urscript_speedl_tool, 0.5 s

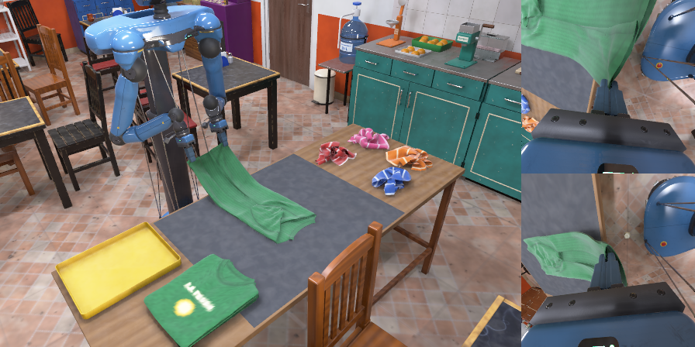R -370 1005 1638, 25 93 -25, -66 36 66, 3. L -222 1005 1781, 26 93 -25, -66 36 66, 5. Base. Camera 1981, -2 56 83, 100 3 0

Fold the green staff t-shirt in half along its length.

speedl(in_tool([-0.002, -0.072, -0.019, 0.12, -0.01, 0.00]), a=5) # right
rq_move(255) # right
speedl(in_tool([-0.001, -0.074, -0.019, 0.11, 0.00, 0.00]), a=5) # left
rq_move(237) # left
set_base([0.000, 0.000, 0.000])
